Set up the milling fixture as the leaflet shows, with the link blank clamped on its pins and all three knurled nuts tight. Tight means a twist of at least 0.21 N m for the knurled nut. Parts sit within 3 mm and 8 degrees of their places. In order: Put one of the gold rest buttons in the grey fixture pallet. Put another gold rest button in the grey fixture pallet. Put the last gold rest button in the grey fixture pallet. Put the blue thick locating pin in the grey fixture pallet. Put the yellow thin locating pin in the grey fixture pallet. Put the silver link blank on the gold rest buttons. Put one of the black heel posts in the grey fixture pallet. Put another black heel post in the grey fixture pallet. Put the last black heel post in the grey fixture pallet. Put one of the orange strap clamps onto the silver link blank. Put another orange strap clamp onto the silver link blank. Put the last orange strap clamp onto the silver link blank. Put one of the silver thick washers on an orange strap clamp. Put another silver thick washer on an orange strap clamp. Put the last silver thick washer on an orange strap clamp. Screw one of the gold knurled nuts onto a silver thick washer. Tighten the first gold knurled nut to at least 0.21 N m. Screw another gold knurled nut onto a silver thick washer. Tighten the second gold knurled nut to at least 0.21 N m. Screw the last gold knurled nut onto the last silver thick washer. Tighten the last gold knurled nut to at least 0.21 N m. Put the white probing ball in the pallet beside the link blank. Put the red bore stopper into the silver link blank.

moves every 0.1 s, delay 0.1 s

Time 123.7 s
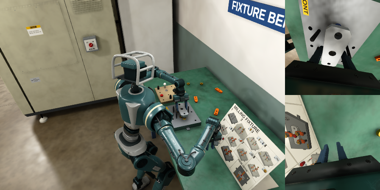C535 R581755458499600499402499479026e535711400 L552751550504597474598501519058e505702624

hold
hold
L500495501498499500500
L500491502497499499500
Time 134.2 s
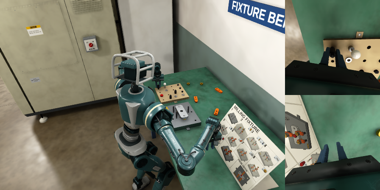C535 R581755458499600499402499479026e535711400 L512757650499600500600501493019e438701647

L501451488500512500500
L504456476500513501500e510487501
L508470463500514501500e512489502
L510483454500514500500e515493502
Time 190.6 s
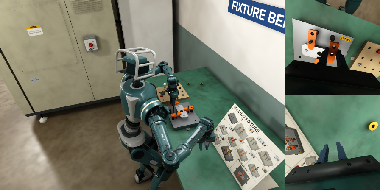C535 R572755458499600499400499495026e517711409 L535741557500600501477499597026e526698631

L497502497500502500500
hold
hold
L503500501
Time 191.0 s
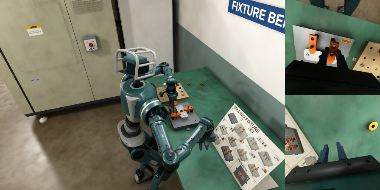C535 R572755458499600499400499495026e517711409 L534742556500600501481499598026e527698630

L505501501
L504502500
L502504500
L500507500
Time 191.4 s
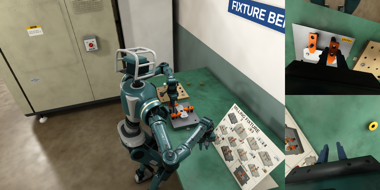C535 R572755458499600499400499495026e517711409 L535743556500600501480499598026e527699630

L500508500
L499505500
hold
hold
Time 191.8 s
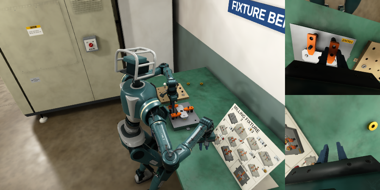C535 R572755458499600499400499495026e517711409 L535746556500600501480499598026e527700630

hold
L501505500
L501510500
L501513500
L501512501
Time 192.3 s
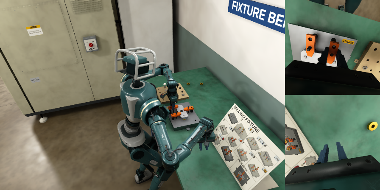C535 R572755458499600499400499495026e517711409 L535749556500600501480499598026e527701630

L501509501
L501506501500500500514
L501503500500500500509
hold
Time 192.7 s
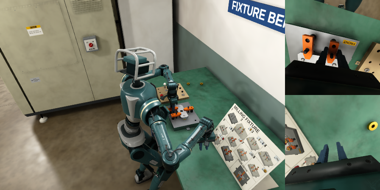C535 R572755458499600499400499495026e517711409 L535752556500600501480499598034e526704630

hold
hold
hold
L500487500
L501473500500499500500
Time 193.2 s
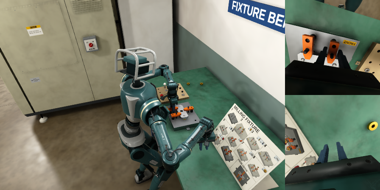C535 R572755458499600499400499495026e517711409 L535752556500600501480499598035e526704630

L501459501500497500500e501475498
L501451504500496500505e497463503
L503452517500496500500e487457514
L506460531500496500500e477463524
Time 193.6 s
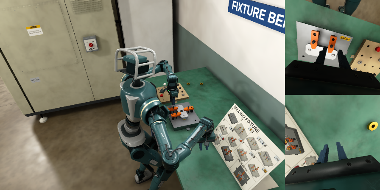C535 R572755458499600499400499495026e517710409 L536734558501600501476499597040e526694630

L510474544499496500500e470481533
L511487553499496501500
L511497555500495501500e465501535
L511499555501495500500e463496531
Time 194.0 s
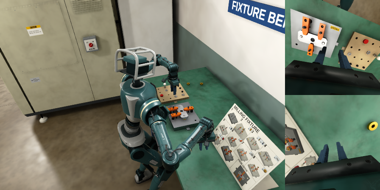C535 R572755458499600500400499495026e517711409 L540725577500600499471500596040e515685643

L512501556501496500500e464499527
L513504556500496500500
L513511555500495500500
L511521550500495500500
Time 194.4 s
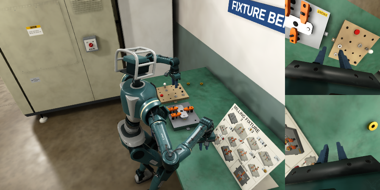C535 R572755458499600500400499495026e517711409 L546726600500600499464501593040e500686655

L507535537501496500500
L505547524501496500500
L503552510500496500500e492519505
L501549502500496500500e496517503
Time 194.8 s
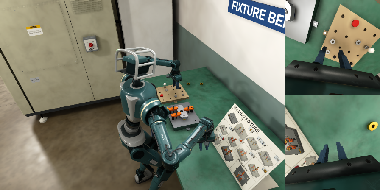C535 R572755458499600500400499495026e517711409 L549741614499600500458500591040e492694661

L500538499
L500526499
L500514500
L500505500
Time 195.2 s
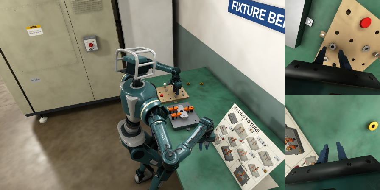C535 R572755458499600499400499495026e517711409 L549756614499600500456500590040e491700661

hold
hold
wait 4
L500507500
L500514499
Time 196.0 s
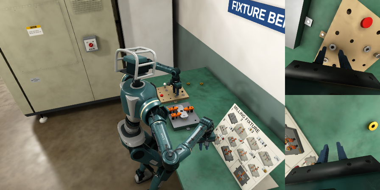C535 R572755458499600499400499495026e517711409 L549756614500600500456500590040e491701661

L499514499500499500500
L500509499
L500507499
L500507499
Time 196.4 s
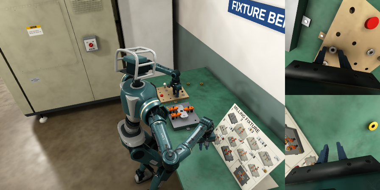C535 R572755458499600499400499495026e517711409 L549761613500600500455500589040e491703661

L500505500
hold
hold
L500500500500500500460
hold
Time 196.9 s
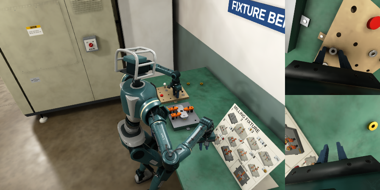C535 R572755458499600499400499495026e517711409 L549763613500600500455500589040e491704661

hold
hold
hold
hold
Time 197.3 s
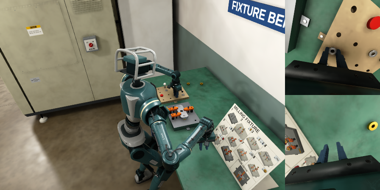C535 R572755458499600499400499495026e517711409 L549763613500600500455500589024e491704661

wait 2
L499489499
L498477497
L498465491
L497460484
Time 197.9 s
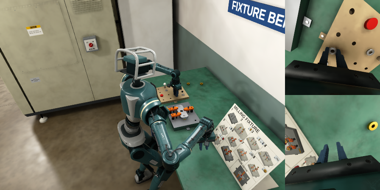C535 R572755458499600499400499495026e517711409 L549759613500600500455500589023e491702661

L495463473
L493469463e521482489
L492479454e527485485
L491487450e530489482
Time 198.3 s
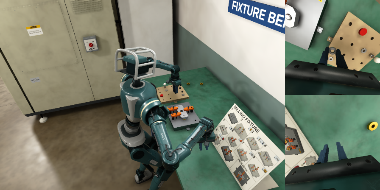C535 R572755458499600499400499495026e517711409 L546744602500600500455500589023e497696658

L490495449e532493478
L490499449
L490500449
L491500450
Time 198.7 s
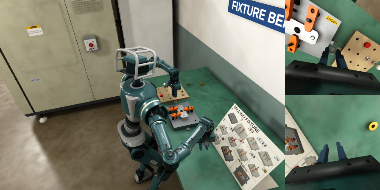C535 R572755458499600499400499495026e517711409 L542740581500600500455500589023e510692649

L492501453
L493502458
L495505468
L498507480
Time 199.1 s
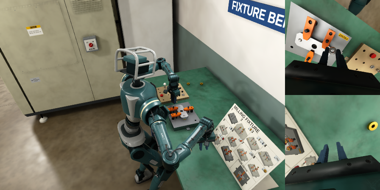C535 R572755458499600499400499495026e517711409 L538741562500600500455500589023e523691635

L499505491
hold
hold
hold
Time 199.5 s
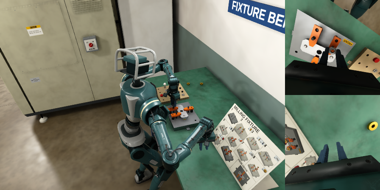C535 R572755458499600499400499495026e517711409 L537743556500600500455500589023e526692631

L500503500
L499506500
L499509500
L499510500
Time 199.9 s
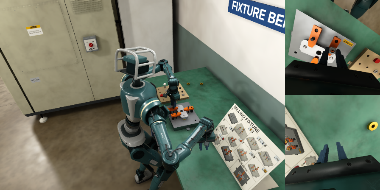C535 R572755458499600499400499495026e517711409 L537744556500600500455500589023e526692631

L500507500
hold
hold
hold
L500503500
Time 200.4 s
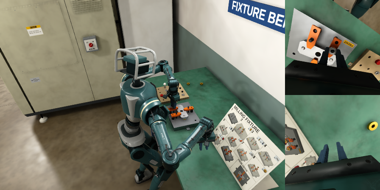C535 R572755458499600499400499495026e517711409 L537747556500600500455500589023e526694631

L500506500e500501500
L500507500e500501500
L500505500500500500515
L500503500500500500512
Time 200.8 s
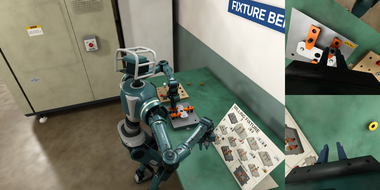C535 R572755458499600499400499495026e517711409 L537749556500600500455500589023e526694631

hold
hold
hold
hold
L499486500
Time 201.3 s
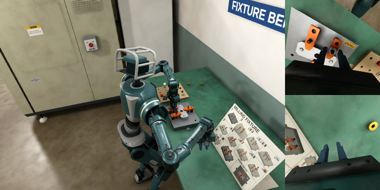C535 R572755458499600499400499495026e517711409 L537749556500600500455500589035e526695631

L500472503
L505464513
L511466525500500500505
L517478538
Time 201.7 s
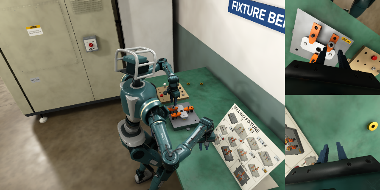C535 R572755458499600500400499495026e517711409 L538738560500600500455500589035e524690633

L521491548
L524499552e473504530
L525500554e473504527
L525499553e477505521
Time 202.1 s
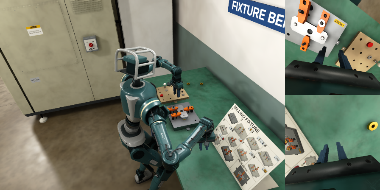C535 R572755458499600500400499495026e517711409 L548734579500600499455501589040e515689644

L524500552e480505517
L524501552e482503514
L523505552e484505512
L522514548e488508509
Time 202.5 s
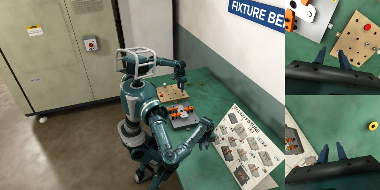C535 R572755458499600500400499495026e517711409 L558734601500600499455501589040e506691652

L519525542
L512538528501501499500
L505544513
L501539503
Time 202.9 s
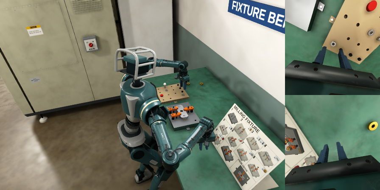C535 R572755458499600499400499495026e517711409 L565746616500600500456500590040e502696656

L501528500
L500515499
hold
hold
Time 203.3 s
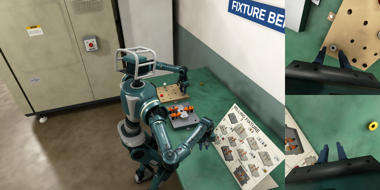C535 R572755458499600499400499495026e517711409 L565756616500600500456500590040e501702656

hold
L501508502
L501516503
L500517503
L500511502
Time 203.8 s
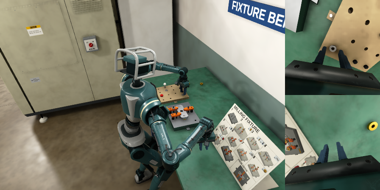C535 R572755458499600499400499495026e517711409 L565759617500600500456500590040e501704656

L500508501
L500507501
L500505500
hold
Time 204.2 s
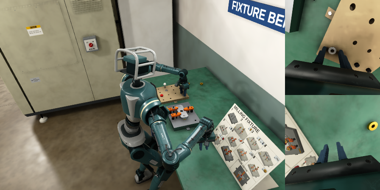C535 R572755458499600499400499495026e517711409 L565763617500600500456500590040e501705656

hold
L500500500500500500460
hold
hold
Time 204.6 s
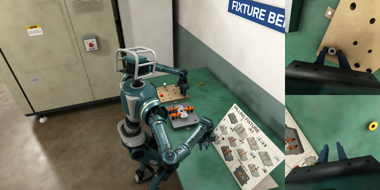C535 R572755458499600499400499495026e517711409 L565764617500600500456500590032e501706656

hold
hold
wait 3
L499487499e500490501
L498472495
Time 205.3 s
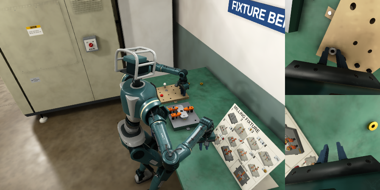C535 R572755458499600499400499495026e517711409 L565764617500600500456500590025e501706656

L496460485
L493459473
L490465462
L487474454
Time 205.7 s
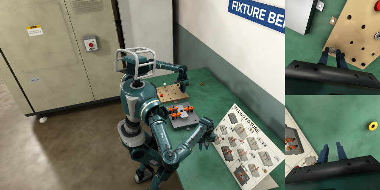C535 R572755458499600499400499495026e517711409 L563750611501600500456500590025e502699655

L486483448
L485489445e523492482
L484494444e526492477
L483497444e526493475
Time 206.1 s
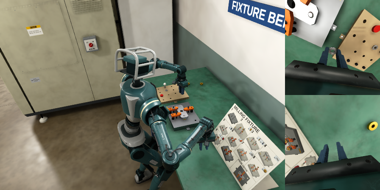C535 R572755458499600499400499495026e517711409 L557741591501600500456500590025e511695649

L483500444
L484501445
L484501445499499500500
L483501446
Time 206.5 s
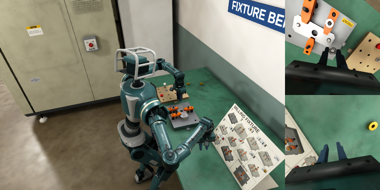C535 R572755458499600499400499495026e517711409 L550741568500600501456500590025e522693637

L484501447
L486502451
L490504463
L493507475e509500477
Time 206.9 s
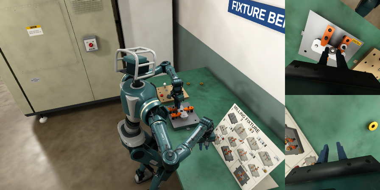C535 R572755458499600499400499495026e517711409 L543741546501600500455500589025e531692620

L497506488e504500489
L499502496e501500497
L500500500
hold
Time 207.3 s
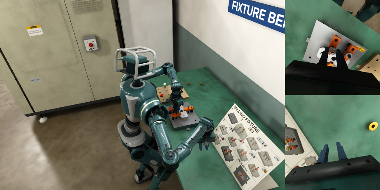C535 R572755458499600499400499495026e517711409 L541743539501600500455500589025e533692614

hold
L500502500
L499504500
L499507500
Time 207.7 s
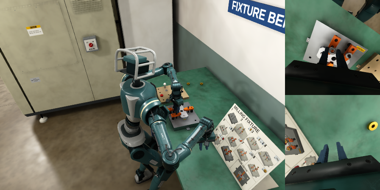C535 R572755458499600499400499495026e517711409 L541744539501600500455500589025e533692614

L500509500
L500507500
hold
hold
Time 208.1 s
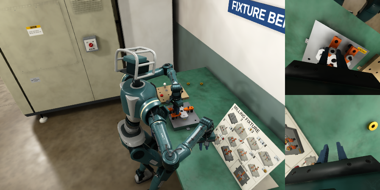C535 R572755458499600499400499495026e517711409 L541747539501600500455501589025e533694614

hold
L500503500
L500506500
L500507500
L501505501500500500514
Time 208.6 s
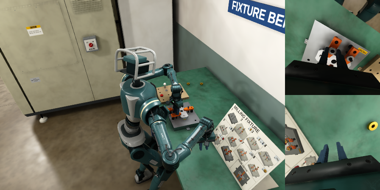C535 R572755458499600499400499495026e517711409 L541748539500600500455501589025e533695614

L500503501500500500510
L500501500
hold
hold
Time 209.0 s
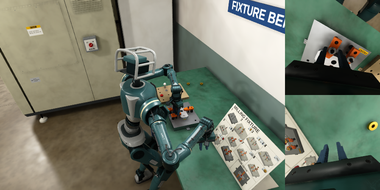C535 R572755458499600499400499495026e517711409 L541749539501600500455501589035e533696614

hold
L500487500
L501473500
L501459501500498500500
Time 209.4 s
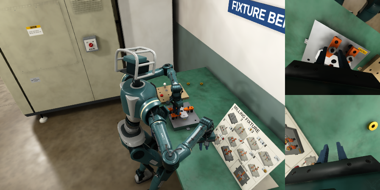C535 R572755458499600499400499495026e517711409 L541746539501600500455501589035e533695614

L500454505500495500505
L498456518500494500500e491475513
L496465532500494501500e485481527
L495477546500494501500
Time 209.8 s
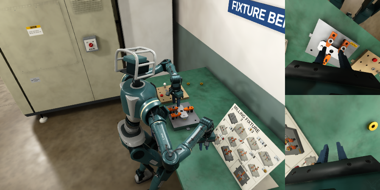C535 R572755458499600500400499495026e517711409 L541728544501600500450501586040e532686616

L494489552500494500500e474498546
L493497554500494500500e467492547
L493499553501494500500e464493544
L494500553501494500500e463501541
